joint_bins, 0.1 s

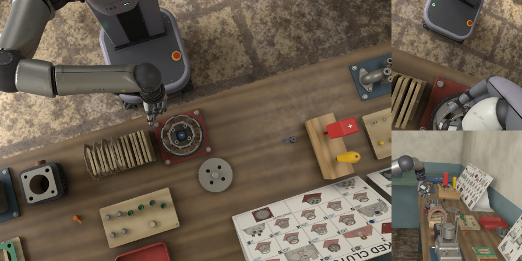R joints 118 24 72 109 -82 -75 -67, 459 -2 143, 69 -32 -65, -52 40 -75, 6, tips 13 26 104, 13 52 105, 5 36 62, -8 34 55. Torso joints 699. Base. Camera 630 71 1122, -11 3 -99, 30 96 0

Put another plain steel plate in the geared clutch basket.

126 132 128 122 136 126 127 16 128 128 128 128 128 128 128 128 128 128 128 128 128 128 128 128
